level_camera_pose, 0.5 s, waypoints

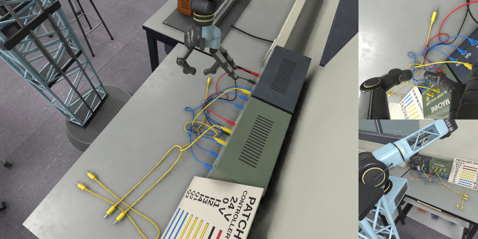R 89 530 469, 5 96 -26, 100 -7 -7, 25, tips 0 -26 158, 30 125 157, 0 23 160, -30 123 159. Camera 712, 2 89 46, 100 -3 0
R522632367505596474600493493025t500500500i500500500m500500500r500500500

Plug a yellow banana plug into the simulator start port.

R487633335492597476579492439025m500501500r500504496
